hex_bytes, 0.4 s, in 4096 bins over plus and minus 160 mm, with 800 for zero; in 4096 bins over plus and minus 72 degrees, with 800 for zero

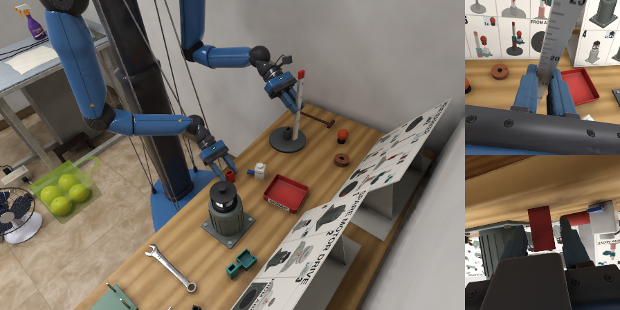R -76 820 680, 53 55 -65, 78 0 63, 46. L 169 618 788, 51 47 -72, -82 1 -58, 17. Base. Camera 855, -6 72 69, 100 8 0

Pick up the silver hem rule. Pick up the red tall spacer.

71F7E16F9804808806834800800800800800800FFD800800800
